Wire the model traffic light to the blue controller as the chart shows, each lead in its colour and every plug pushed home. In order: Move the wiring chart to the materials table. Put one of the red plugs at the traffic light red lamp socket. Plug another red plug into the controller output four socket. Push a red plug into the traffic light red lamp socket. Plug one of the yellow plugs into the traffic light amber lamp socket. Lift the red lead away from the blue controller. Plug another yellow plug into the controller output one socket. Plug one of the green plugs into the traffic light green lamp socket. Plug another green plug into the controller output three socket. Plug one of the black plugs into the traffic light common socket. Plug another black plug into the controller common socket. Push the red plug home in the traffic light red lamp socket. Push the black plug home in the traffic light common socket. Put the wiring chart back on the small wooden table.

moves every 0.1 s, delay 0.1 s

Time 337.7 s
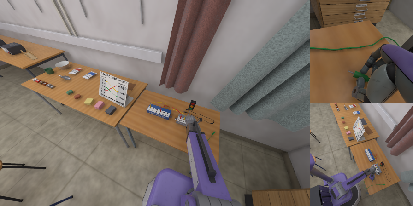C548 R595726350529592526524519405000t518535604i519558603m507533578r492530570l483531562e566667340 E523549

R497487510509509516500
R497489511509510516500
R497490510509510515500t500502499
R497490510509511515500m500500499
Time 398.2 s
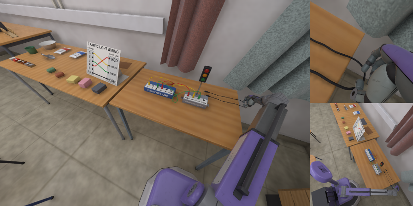C549 R675655381482598511543498590004t518531604i518564605m506536587r491531578l482532570e657609332 E523549

R497492500t500498500i500501500
R493484502
R485476505500500501500
R478472508501500502500
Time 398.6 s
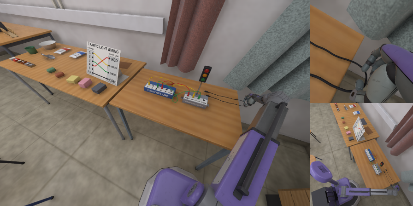C549 R673651382482598511543498590006t518530604i518565605m506536587r491531578l482532570e656606332 E523549

R471472510501500503500
R468475511501500503500
R465484511501500503500
R463491512501500503500
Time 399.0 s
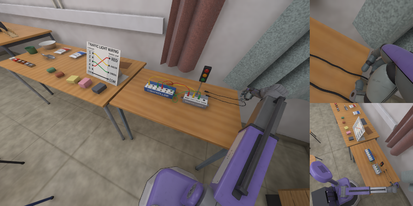C549 R662641386479597512543499590006t518529604i518565605m506536587r491531578l482532570e649598335 E523549

R461496513502500504500
R460496513502499504500
R460496513502499504500
R460496512501500504500
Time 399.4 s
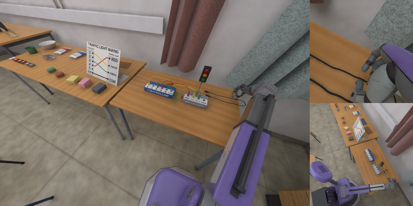C549 R647640391474596513543499590006t518529604i518565605m506536587r491531578l482532570e637597338 E523549

R460497512501500504500
R461496511501500504500
R461496512502500504500
R460496512502500504500
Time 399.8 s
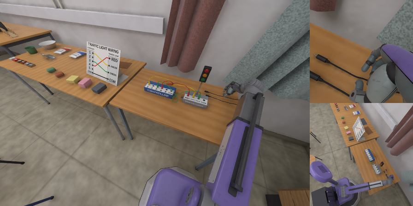C549 R632639396470594515543500590006t518529604i518565605m506536587r491531578l482532570e626597341 E523549

R461496512502500504500
R462496512501500504500
R468496511501499504500
R476497508
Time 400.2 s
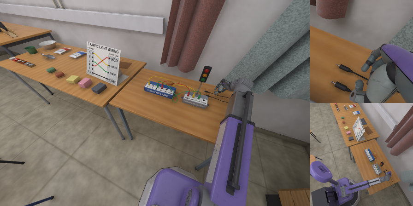C549 R617637401465592516543500590006t518529604i518565605m506536587r491531578l482532570e614597344 E523549

R487498503
hold
hold
hold
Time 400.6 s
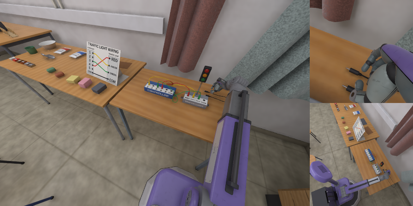C549 R612637402464592516542500591006t518529604i518565605m506536587r491531578l482532570e610596346 E523549

R500502499t499501500
R498506499
R496510499501499500500
R495513498
R496515498501499500500
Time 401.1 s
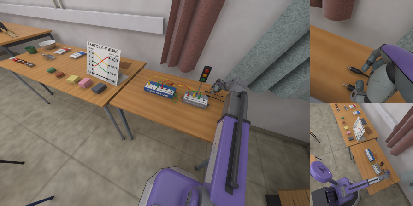C549 R611639402464592517542500591005t517530604i518565605m506536587r491531578l482532570e609598346 E523549

R498516498
R499516498
R500516498
R500513499
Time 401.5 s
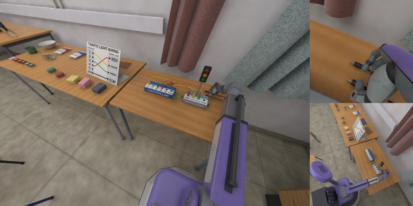C549 R610646402463591517541499591005t517530604i518565605m506536587r491531578l482532570e608604345 E523549

R501509500
hold
hold
hold
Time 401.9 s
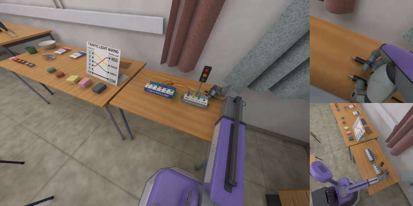C549 R610650402463592517541499591005t517530604i518565605m506536587r491531578l482532570e608608345 E523549

R500500499
R500501498501500500500
R500503497502501499500
R500504497502501499500
R500504498
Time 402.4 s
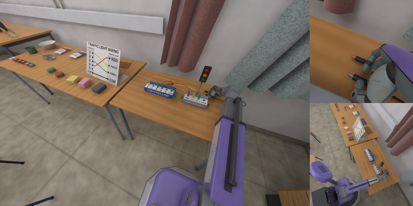C549 R610651402464591518541498591005t517530604i518565605m506536587r491531578l482532570e608609344 E523549

R500504499
R500503499
R500502500
R500501500
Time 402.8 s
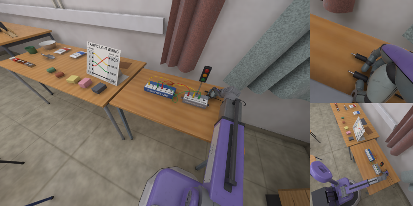C549 R610653401464592519542497591005t517530604i518565605m506536587r491531578l482532570e608610343 E523549

hold
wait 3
R501500499t501499500
hold
hold
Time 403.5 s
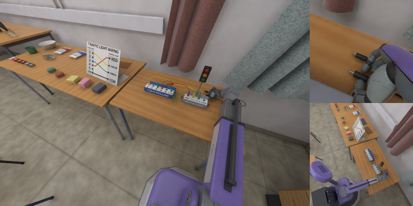C549 R610653402464592519542497591005t518530604i518565605m506536587r491531578l482532570e608611343 E523549

Ri499500500
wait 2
Rt499503501i500497500
R500500499t500505500i501495499
hold
Ri501495499
Rt499502500i500495499
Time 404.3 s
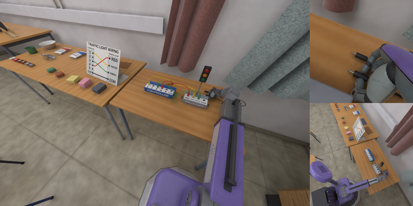C549 R610653402465592519542497591000t518533604i519561604m506536587r491531578l482532570e608611343 E523549

Rt499499500
Ri500499499m500500499r500500499
Rt500500499m500499496r500499496l501500497
Rt500503499i501497498m500498496l501499496
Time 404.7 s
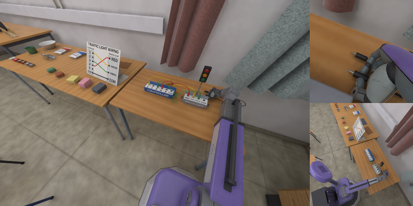C549 R610653402465592519542497591000t518534604i519558604m506536587r491531578l482532570e608611343 E523549

R500500499m500498496r500499496
Rm500498496r500499496l501499496
Rt500501500i500498499m500499496r500499496l501500497
Rr500499496
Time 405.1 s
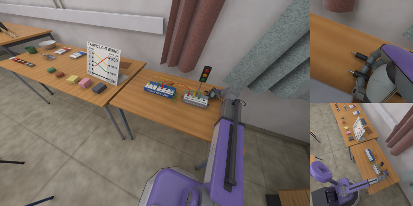C549 R610653401465592519542497591000t518535603i519558604m506534582r492530574l482531566e608611343 E523549

R500499499i500497499m500500497r500500497
R500497500r500500497
R500495500l501500500
R500491500
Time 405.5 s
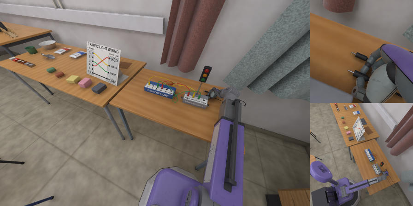C549 R610653401465592519542497591000t518535604i519559604m507534578r492530571l483531563e608611343 E523549

R500488499501499499500
R503487499502497497500
R506488499503494494500
R509488498505490491500
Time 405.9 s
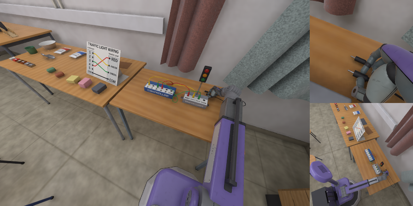C549 R610649402466592520541496591000t518535604i519559604m507534578r492529571l483531563e608608343 E523549

R510486496508487487500
R508484494509485485500
R506484493509484485500
R503485493509484485500
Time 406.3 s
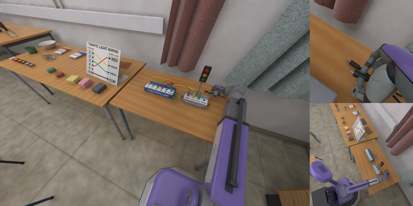C549 R614645401477595523524483596000t518535604i519559604m507534578r492529571l483531563e610606340 E523549

R501486493509485485500
R499486492510485485500
R498487492510485485500
R497487492509485485500
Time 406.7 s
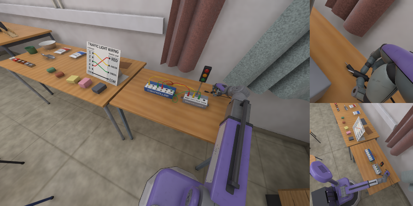C549 R615639398491595531499469595000t518535604i519559604m507534578r492529571l483531563e611604335 E523549

R496488492509485485500
R495489491510485485500
R495490491510485485500
R495490490510485485500
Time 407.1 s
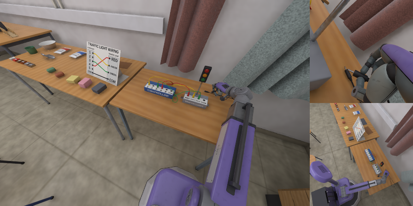C549 R614635396503591542473460587000t518535604i519558604m507534578r492529571l483531563e611603330 E523549

R494491490510485485500
R493492489511485485500
R493492489511485484500
R493493489511485484500
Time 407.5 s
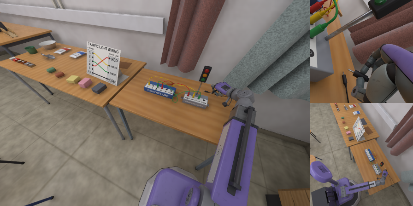C549 R612631393511582556448457574000t518535604i519558604m507534578r492529571l483531563e610604325 E523549

R492494489511485485500
R492495489511485485500
R492495489511485485500
R491496488511485485500t499502498m500500499r500500498
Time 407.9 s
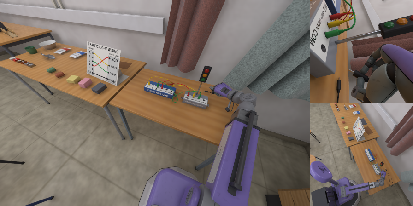C549 R609628389515570570426461555000t518535604i519558604m507534578r492529571l483531563e610605320 E523549

R490496488512485486500
R489497488511484486500
R489498489511484486500
R487500490510483486500
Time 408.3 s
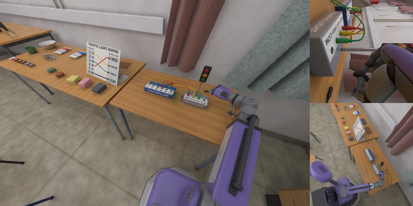C549 R605626385512555582410471533000t518536603i519558604m507534577r492530570l483531563e611607317 E523549

R485501491509482487500
R483503493508481487500
R482506496508481488500
R482508499506484490500
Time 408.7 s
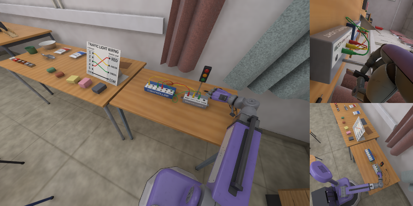C549 R599626382501543590401486508000t518536603i519559604m507534577r492530570l483531563e612608316 E523549

R483508502504488493500
R489505502502493496500
Rt500500499
hold
